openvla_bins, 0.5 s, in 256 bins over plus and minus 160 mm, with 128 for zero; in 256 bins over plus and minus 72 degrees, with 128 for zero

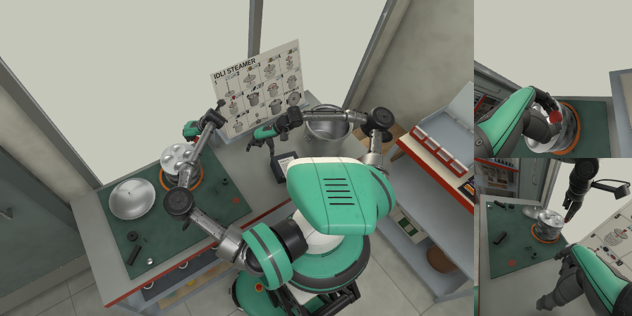R 94 -24 1247, -7 73 68, -96 -23 16, 60, tips 16 -4 125, 15 98 126, 6 43 74, -10 40 66, -22 39 60. L -170 -82 1281, 0 53 85, 93 32 -20, 21, tips 15 -30 124, 24 -65 125, 5 -65 125, -10 -43 56, -22 -42 51. Base. Camera 1252, 0 -54 -84

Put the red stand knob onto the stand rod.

128 128 128 128 128 128 158 128 128 128 128 128 128 128 128 128 128 128 128 128 128 128 98 147 115 128 95 76 16 129 127 127 128 129 128 128 128 128 128 128 128 128 128 128 128 128 128
